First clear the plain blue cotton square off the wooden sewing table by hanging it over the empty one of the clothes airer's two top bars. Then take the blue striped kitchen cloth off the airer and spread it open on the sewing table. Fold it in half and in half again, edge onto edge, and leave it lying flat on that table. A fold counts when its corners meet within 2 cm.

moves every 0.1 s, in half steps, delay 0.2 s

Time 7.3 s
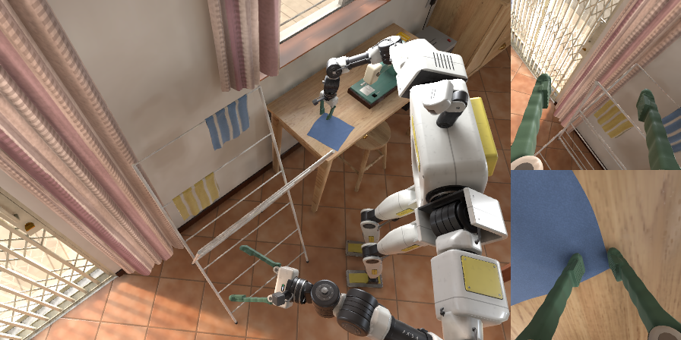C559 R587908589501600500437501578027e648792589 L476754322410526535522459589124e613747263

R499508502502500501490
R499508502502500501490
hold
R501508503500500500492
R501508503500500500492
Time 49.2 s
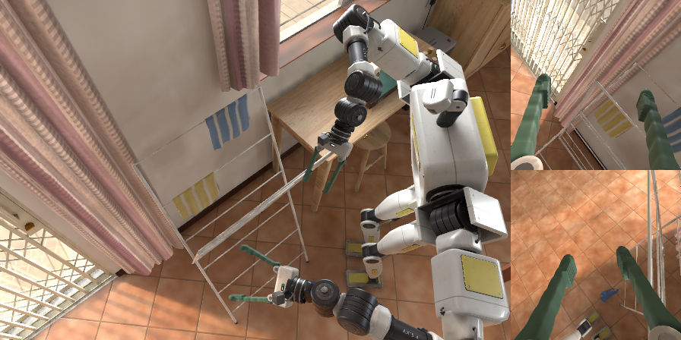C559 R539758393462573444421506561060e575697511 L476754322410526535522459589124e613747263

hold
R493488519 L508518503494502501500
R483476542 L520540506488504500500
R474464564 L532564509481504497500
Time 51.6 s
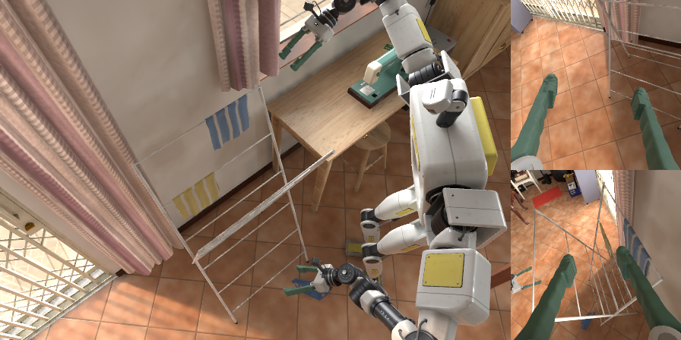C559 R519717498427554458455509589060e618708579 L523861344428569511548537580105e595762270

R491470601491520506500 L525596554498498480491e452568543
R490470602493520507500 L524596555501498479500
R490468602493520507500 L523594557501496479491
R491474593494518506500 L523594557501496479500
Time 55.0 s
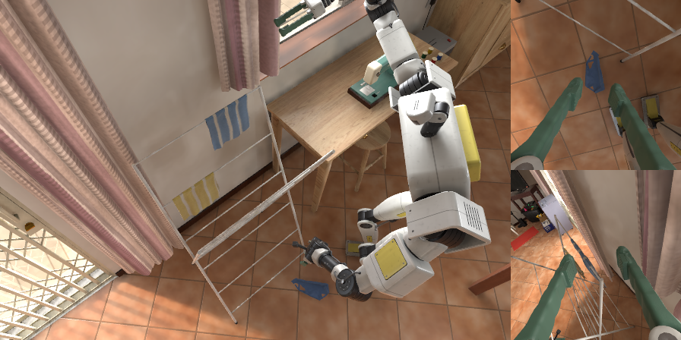C559 R514722540414543474479516596060e619741590 L548968396487599509552500585039e579845331

R500538500e492542502 L500540500e514556490
R502536501e494540501 L498538499e514552490
R503538499e499538502 L496538500e513550491
R501536498e499538502 L496538500e513550491
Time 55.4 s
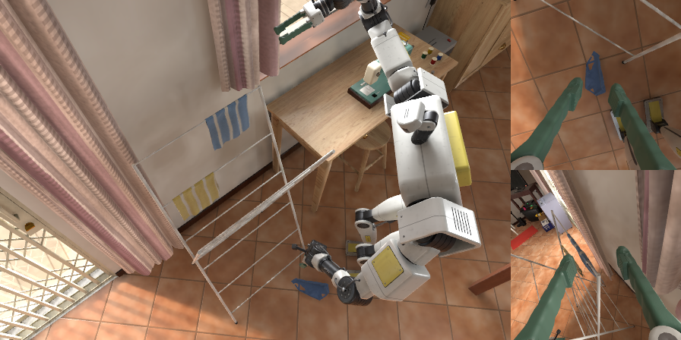C559 R514730539414543474479516596060e616751590 L548977396487599509552499585039e582857329

R500538500e497540501 L497538501e514552492
R500542500e498544503 L497542501e517552496
R502542501e500542504 L499542502e517550496
R502538501e501540503 L499540502501500503500e517550496
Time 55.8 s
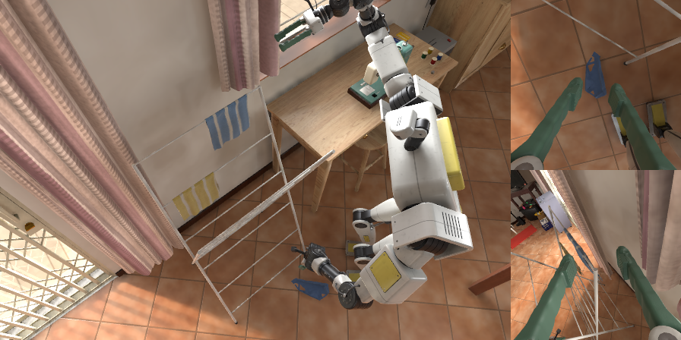C559 R514739539414543474479516596060e616760590 L547985396487599509552500585039e584869328

R502538501502500501500e499540502 L497540501e517550496
R501540498e500542504 L497542498e517550499
R501538498e498540503 L497538501e519548500
R500536500e499538502 L497536501e519548500
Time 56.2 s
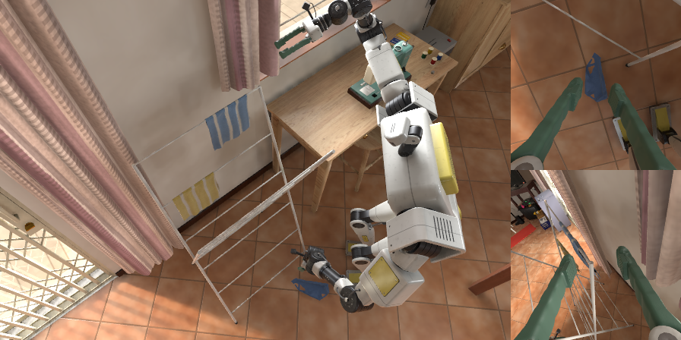C559 R515747539414543474479516596060e616769591 L547994396486599509552500585039e588880328

R500534500e499538502 L497534501e522550499
R501530498e496536500 L500530500e524550496
R503518499499500502500e497526501 L497520501e524538499
R503506499 L496510500e522522502
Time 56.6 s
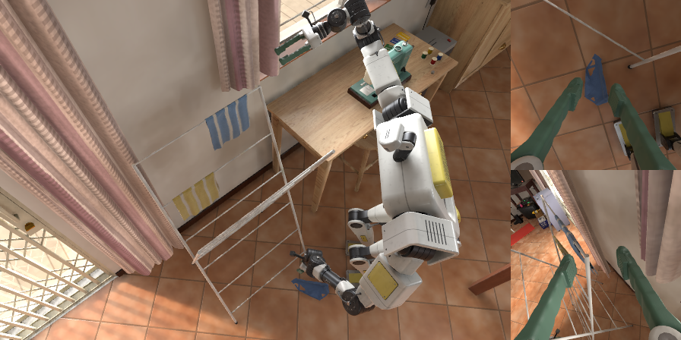C559 R515755539413543474479516596060e616775591 L546999396486599509552500585039e591888328

L497502501e514508504
hold
hold
hold
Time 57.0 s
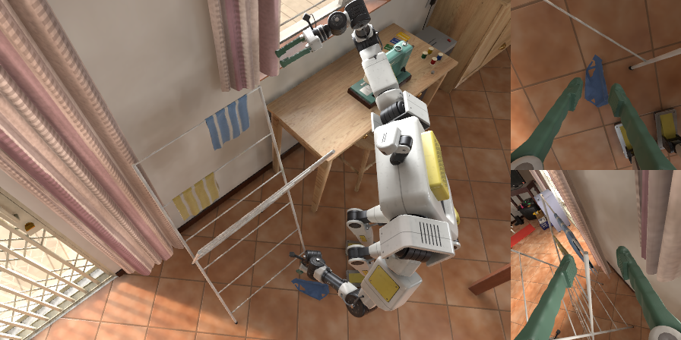C559 R515756539413542474479516596060e615778591 L546999396486599509552500585039e595893328

hold
R500506500 L502504501
R499514502e500510500 L502512501e515516502
R497524501e497520501 L503522499e521530504
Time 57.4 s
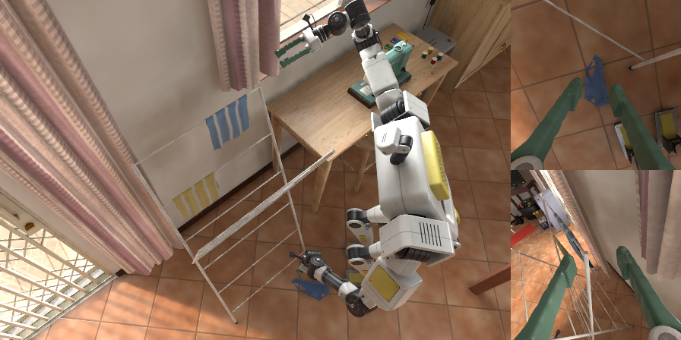C559 R515757539413542474479516596060e615778591 L546999396486599509552500585039e596893329

R497532501e496530500 L503532499e519538503
R497538501500500500500e496536502 L501538498e517544503
R499546502e498542503 L503546499e516548505
R500552500e501548506 L500554500e514548509
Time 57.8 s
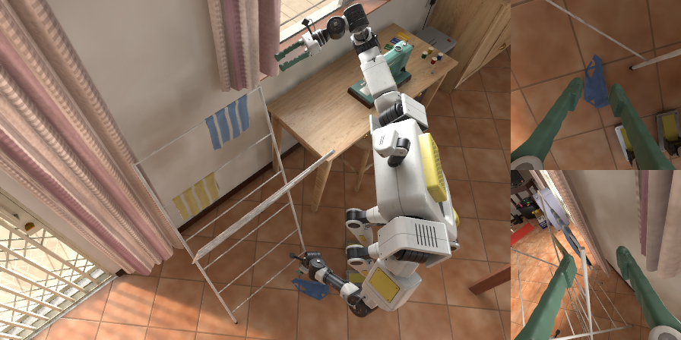C559 R514764539413542474479516596060e615785592 L546999396486599509552500585039e600901330

R500552500e501546506 L500552500e510546506
R498546499e498542503 L502544501e508546503
R498540499e496538502 L501540498e507546500
R498542499e496538502 L500542500e507546500
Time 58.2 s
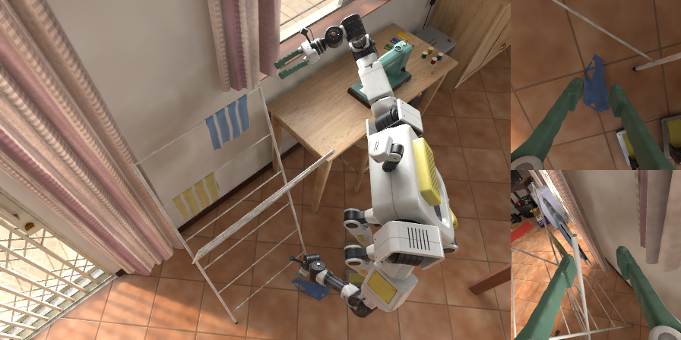C559 R514775539413542474479516596060e615795593 L546999396486599509552500585039e602912331

R499544502e498540503 L500544500e506546501
R499542502e496540502 L500540500e506546499
R499542502e496542502 L500542500500498500500e506546499
R498542499e494542501 L501542498e506546499
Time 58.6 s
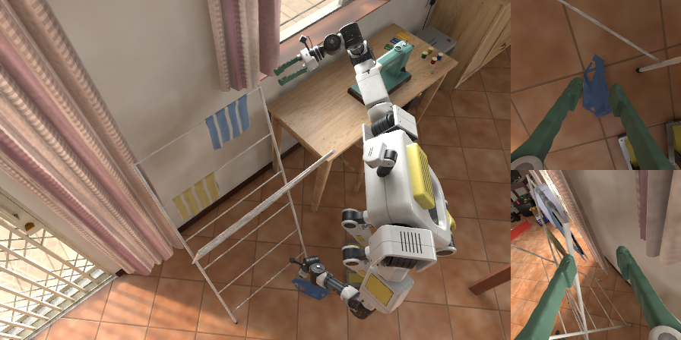C559 R514784539413542474479516596060e615804593 L547999396486599509552500585039e603922331

R498542499e493542503 L500538500e506546499
R493550500499498497500e492546502 L498540499e506546499
R487556501e487548501 L500542500e504546498
R480562502499500497500e485550502 L500542500e504548498
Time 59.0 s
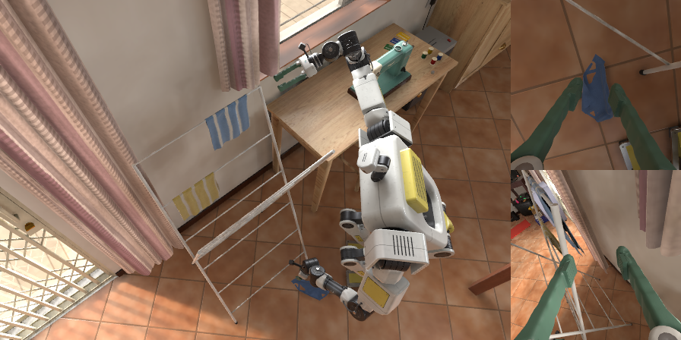C559 R513794539414543474479516596060e613814594 L547999396486599509552500586039e604932331

R477566502500500496500e482552503 L498542499e506548499
R480562502499500494500e480550502 L500540500e506548499
R480566502499500494500e482552503 L499542502e506548499
R480566502e485552502 L500542500e504548498
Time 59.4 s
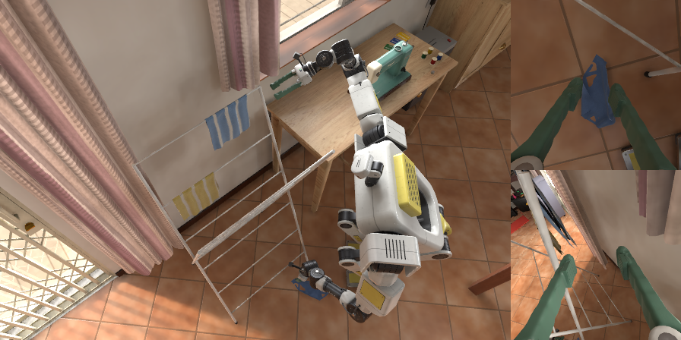C559 R509806540415545473479517596060e610822594 L547999396486599509552500586039e605940331

R480566502500500496500e485552502 L498542499e504548498
R482562503e483550501 L497538501e506546499
R482562503499500497500e482550503 L499540502e506546501
R483558504499500497500e483548501 L500538500e507544500
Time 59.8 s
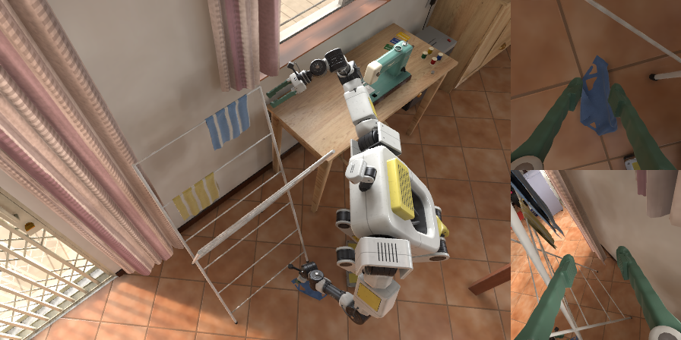C559 R505822540416548473479518596060e606836595 L546999396486599509551500586039e606953331

R485556502499500497500e483544501 L497538501e507544500
R486548500499500497500e484540499 L497534501e509542501
R488538500499500497500e482534498 L500528500e510540499
R493524500e487522499 L498518499499500502500e512528500
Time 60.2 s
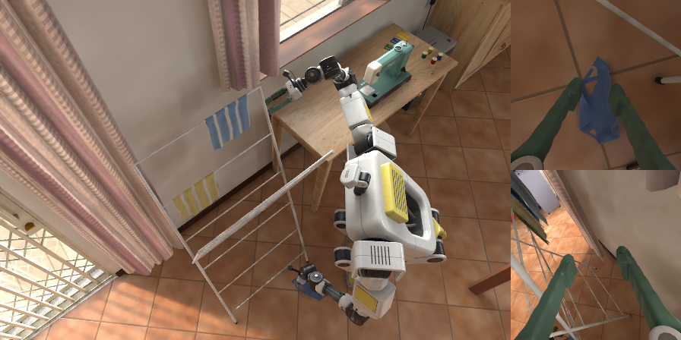C559 R501834541417550473480519596060e602846595 L546999396486599509552499586039e608962331

R497512501 L497510501e511514505
hold
hold
hold
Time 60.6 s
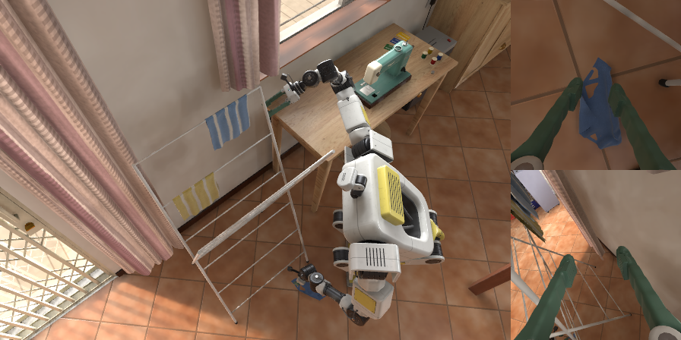C559 R500837541418550473480519596060e601849595 L546999396485599509552500586039e610967332

hold
L500504500
R500500500 L500524504500492500500
L498546511501484498500
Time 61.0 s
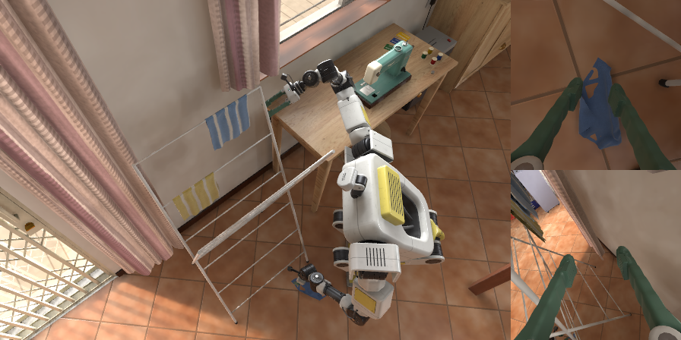C559 R500837541418550473480519596060e601849595 L546999396485599509552500586039e610966332

L498566515499478497500
L496574518499474497500
L497570517499476497500
L499558513498482499500
